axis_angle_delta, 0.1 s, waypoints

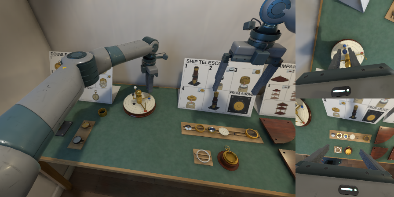R 590 -238 305, 0 0 -100, 0 -100 0, 128. L 781 118 112, 0 0 -100, -86 -50 0, 30. Base. Head 10 42. Camera 139 13 622, 73 13 -67, 17 -99 0

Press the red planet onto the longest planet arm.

right position: 0.0 0.1 0.0; rotation: -0.58 -0.82 -0.01 0.1
left position: -0.5 1.7 5.0; rotation: 0.21 -0.41 -0.89 0.7
base: 0.0 0.0 0.0
head: -0.1 0.0
